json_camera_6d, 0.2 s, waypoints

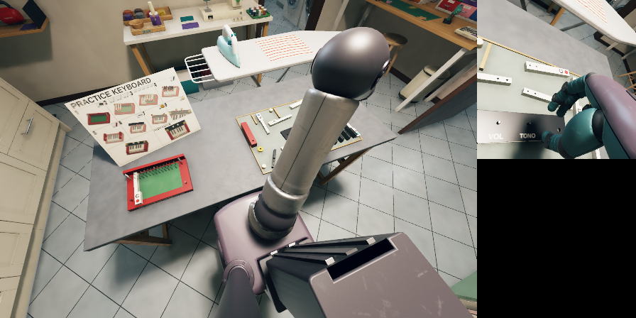R 374 -224 746, -1 49 87, 1 -87 49, 27, tips 15 26 125, 24 68 125, 7 68 125, -10 40 66, -21 39 60. Base. Head -20 60. Camera 667, 0 -50 -87
{"arm": {"position": [0.374, -0.224, 0.746], "rotation": [-1.000, -0.018, -0.004, 0.014, -0.874, 0.486], "gripper": 0.027, "thumb": [0.015, 0.026, 0.125], "index": [0.024, 0.068, 0.125], "middle": [0.007, 0.068, 0.125], "ring": [-0.010, 0.040, 0.066], "little": [-0.021, 0.039, 0.060]}, "base": [0.000, 0.000, 0.000], "head": [-0.355, 1.048]}

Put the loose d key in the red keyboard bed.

{"arm": {"position": [0.383, -0.267, 0.813], "rotation": [-0.981, 0.164, -0.106, -0.194, -0.869, 0.455], "gripper": 0.028, "thumb": [0.015, 0.026, 0.125], "index": [0.024, 0.068, 0.125], "middle": [0.007, 0.068, 0.125], "ring": [-0.010, 0.040, 0.066], "little": [-0.021, 0.039, 0.059]}, "base": [0.000, 0.000, 0.000], "head": [-0.355, 1.048]}
